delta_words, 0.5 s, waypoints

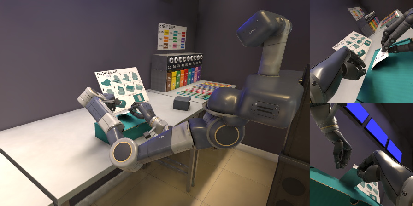R -104 349 928, -74 25 62, -19 -97 16, 0, tips 15 42 124, 21 51 126, 4 53 125, -12 51 120, -28 49 109. L -204 355 935, 8 87 49, -14 50 -86, 3, tips 15 -38 125, 21 -56 125, 4 -56 126, -12 -57 121, -27 -59 109. Base. Camera 1368, 1 31 95, 100 -4 0

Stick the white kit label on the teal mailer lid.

R right 7 down 18 near 7 tipnear 3 tipright 4t503513495i499490496m500496498r500500500l500500500 L right 25 down 5 away 23 tipaway 0t500500500i500500500m500500499r500500500l500499500 B500500500
